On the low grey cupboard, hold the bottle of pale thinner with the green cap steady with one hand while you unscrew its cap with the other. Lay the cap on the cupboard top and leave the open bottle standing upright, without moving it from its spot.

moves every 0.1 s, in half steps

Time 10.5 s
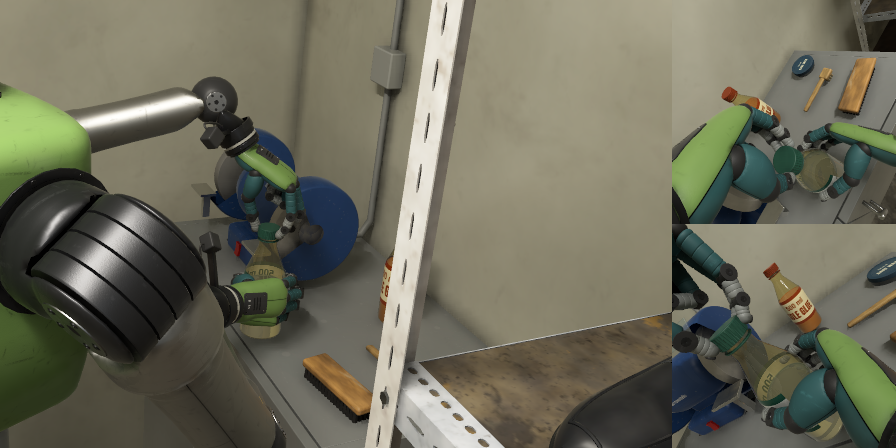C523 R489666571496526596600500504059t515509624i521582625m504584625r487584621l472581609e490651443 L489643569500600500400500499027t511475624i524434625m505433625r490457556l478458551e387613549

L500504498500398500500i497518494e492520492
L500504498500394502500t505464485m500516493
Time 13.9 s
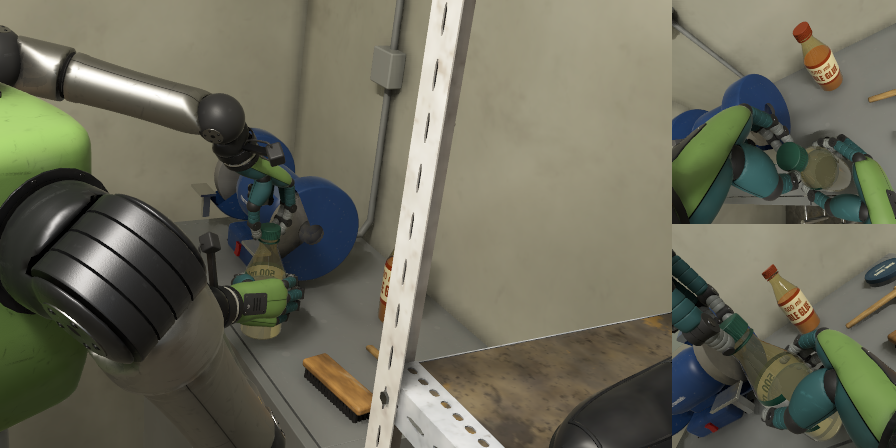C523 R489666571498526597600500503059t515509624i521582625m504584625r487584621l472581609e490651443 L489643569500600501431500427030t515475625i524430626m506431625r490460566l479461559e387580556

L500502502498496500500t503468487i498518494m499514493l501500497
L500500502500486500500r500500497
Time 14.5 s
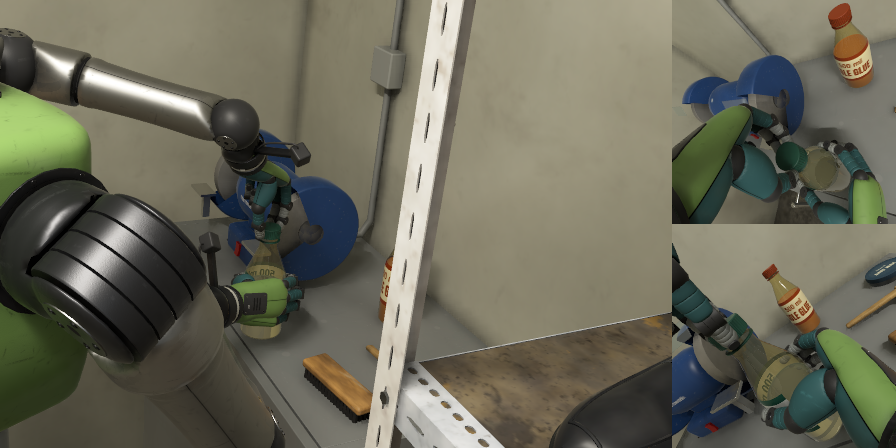C523 R489666571497526597600500503059t515509624i521582625m504584625r487584621l472581609e490651444 L489643569500600499463499407026t513474624i524431625m506434624r490460561l479461554e394581555

L500498502502398502500t505472490i498516495m500511496l500500498e591502475
L502496502502396502500t506469489i498518495m500512496r500499498l500499498e595510469
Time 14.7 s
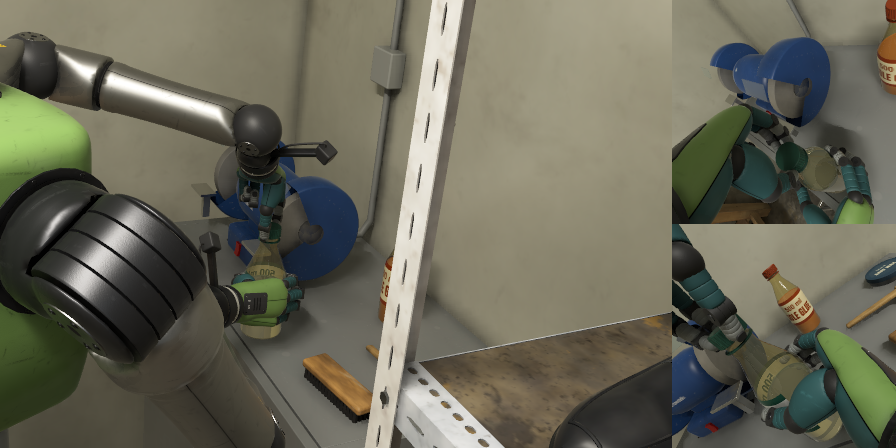C523 R489666571497526597600500503059t515509624i521582625m504584625r487584621l472581609e490651444 L489643569500600499499499400026t513474624i524432625m506434624r491460559l479461553e403581552

L502496500502392500500t506470489i497517495r500499498e595516461
L502496500502394500500m499511496e591514457
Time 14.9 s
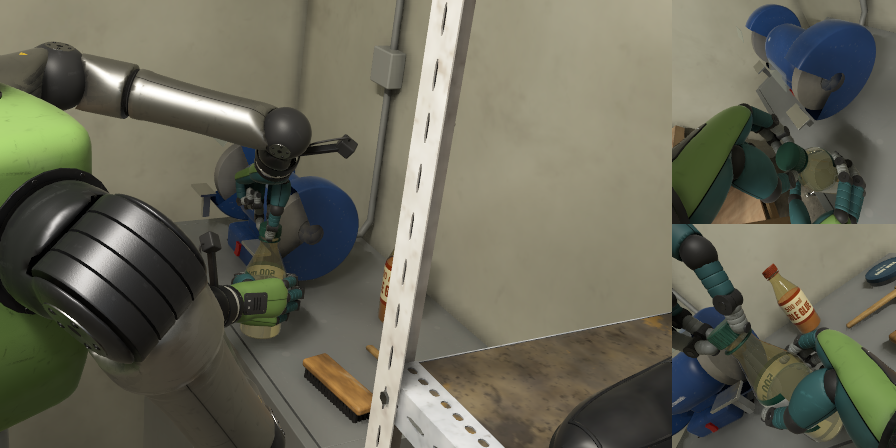C523 R489666571497526596600500503059t516509624i521582625m504584625r487584621l472581609e490651444 L490643569501600500538499407026t512474624i525432625m507434624r491460558l479460552e413583548

Rt499540491m502488498l500497500 L500496500500402502500t507472490i497515495m499510496r499499499l500499499e583500454
L500496500500426502500t507473491e565488462
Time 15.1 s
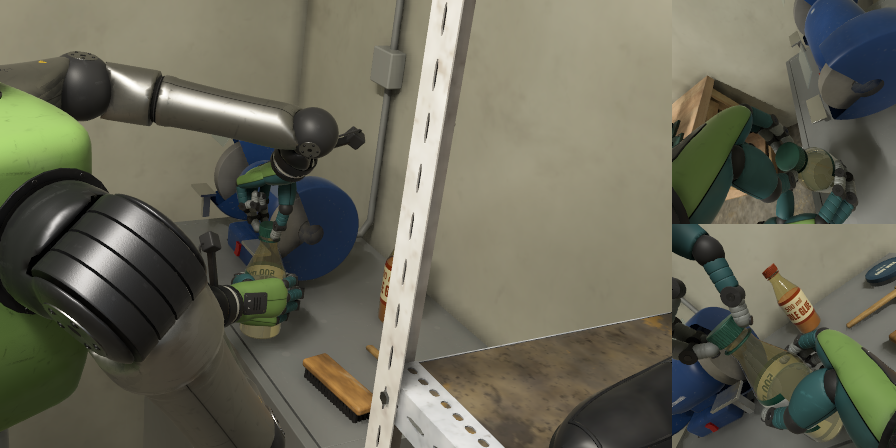C523 R489666571497526596600500503059t516509624i521582625m504584625r487584621l472581609e490651444 L490643568500600499568499427026t513474624i524432625m506435624r490459557l479460552e422584544

L500494502502450500500t507474491m500509496r499499499l500499499e543484473
L500490502500474500500i498515496m500509497r500498499e520486487
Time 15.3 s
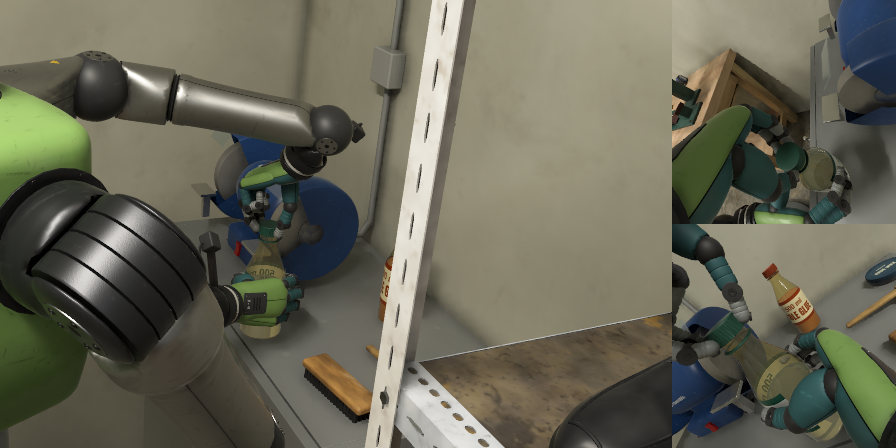C523 R489666571497526596600500503059t516509624i521582625m505584625r487584621l472581609e490651444 L490643568500600500581500442026t514474624i524432625m506435624r490459557l478459551e427582541

L500486502
Lt505473491
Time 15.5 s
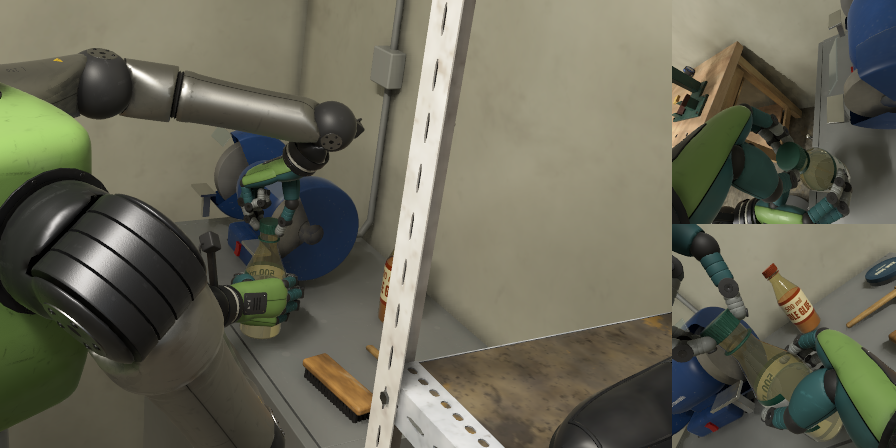C523 R489666571497526596600500503059t516509624i521582625m505584625r487584621l472581609e490651444 L490641568500600499584500445026t515474624i524431625m506435624r490458556l478459551e428581540

hold
hold
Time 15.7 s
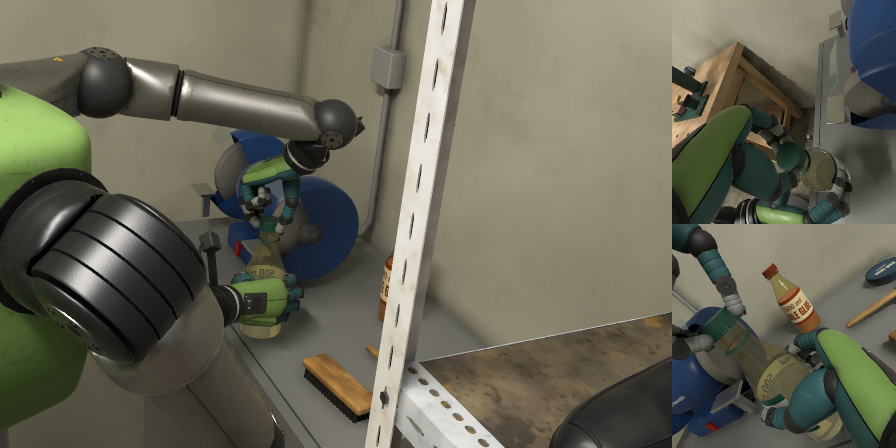C523 R489666571497526596600500503059t516509624i521582625m505584625r487584621l472581609e490651444 L490641568500600499584500445026t515474624i524431626m506435624r490457556l478459551e428581540

L500488502t504475492m500508497
Rt499530495i500485498m500491499r500496500 L500474502502502500500e500478500
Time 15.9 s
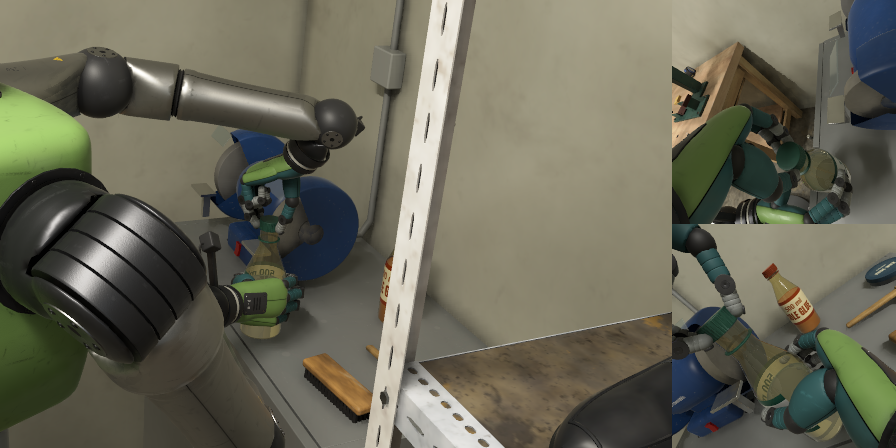C523 R489666571497526596600500503059t515509624i521581625m505584625r487584621l472581609e490651444 L490640568500600500584500445026t515474624i524431626m506435624r490457556l478459551e428580540

Rt499510500i500495500m500497500r500499500l500499500 L506452500500508500500t503479494i498514496m500506498e500458500
Rt500499500i500501500m500501500r500501500l500501500 L516438496500516500500t502484496i499511497m500504499e504444494
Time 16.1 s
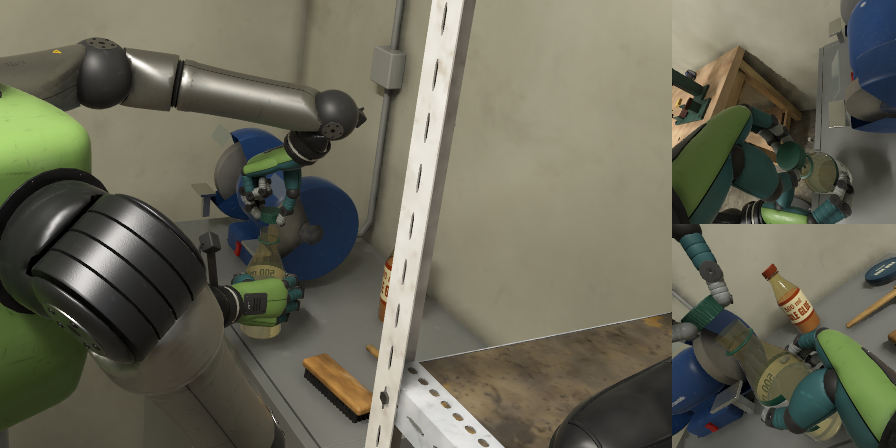C523 R489666571497526597600500503060t515508624i521582625m505584625r487584621l472581609e490651443 L490636569500600500582500443026t516474624i524431626m506435624r490457556l478459551e428576540

Rt500499500i500502500l500502500 L534436493500526500500e512448486
Rt500499500i500502500m500502500r500502500l500503500 L548446489500534500500e523462479
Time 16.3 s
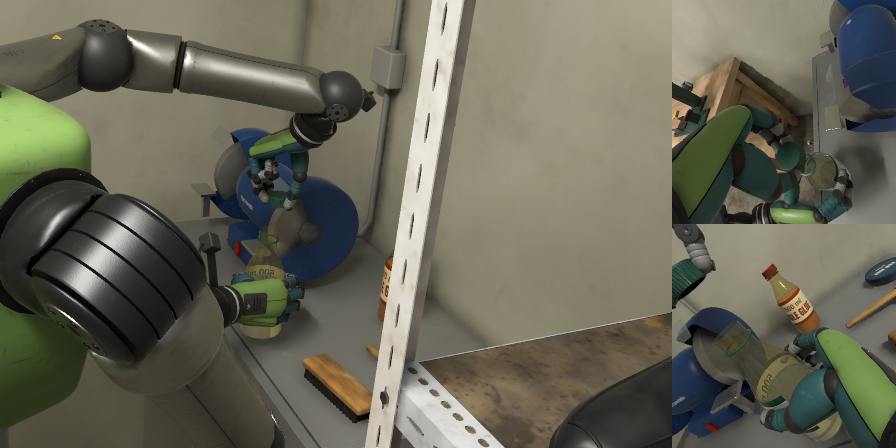C523 R489666571497526597600500503064t516506624i521583625m505585625r487585621l472582609e490651443 L494628568500600500576500435027t515475624i524431626m506434625r490457556l478459551e429570539

Rt500499500i500502500m500503500r500503500l500503500 L556468488500536500500t503482495
Rt500495500i500506500m500506500r500506500l500507500 L562484488500536500500t503481495i498512497m500505498
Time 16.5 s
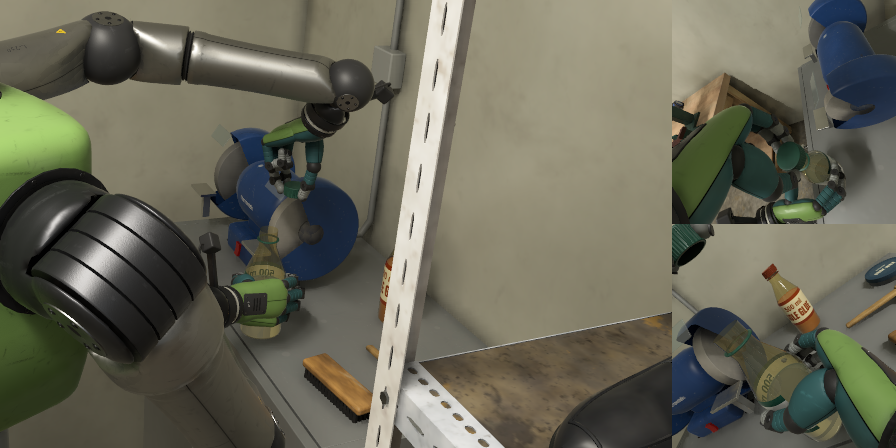C523 R489666571497526597600500503066t515505624i521584625m505586625r487586621l472584609e490651444 L499624567500600500567500426027t515475624i524431626m506434625r490457556l478459551e432568536

Rt500491499i500510500m500510500r500510500l500513498 L564498488500538500500t503479493i498513496m500506497
Rt500488500i500514500m500514500r500514500l500514496 L560510488500538500500
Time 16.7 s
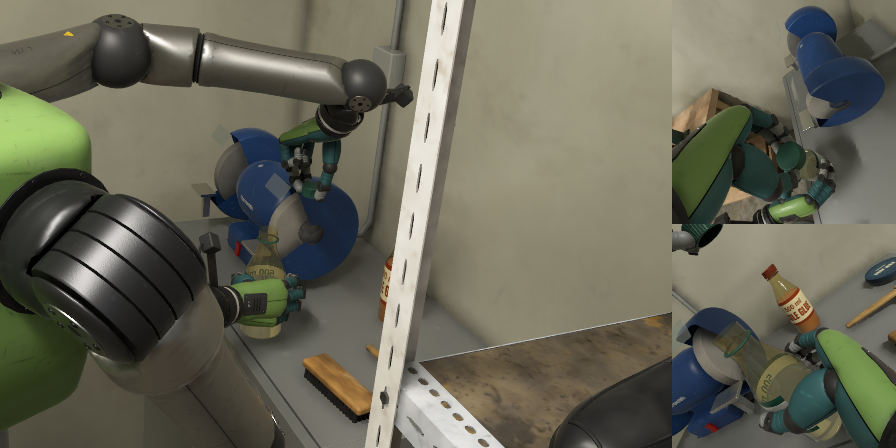C523 R489666571497526597600500503075t515501624i521589625m505591625r487591621l472591608e490651443 L507624565499600500556500417027t515474624i524431626m506434625r490457556l478459551e436568533

R500498492t500487499i500513500m499515500r500513500l500513494 L554524490500538500500t503475492i498515496m499508497e518528487
R501496482t500491499l500509495 L546534491500536498500t503471489i497518494m499510496e510542496
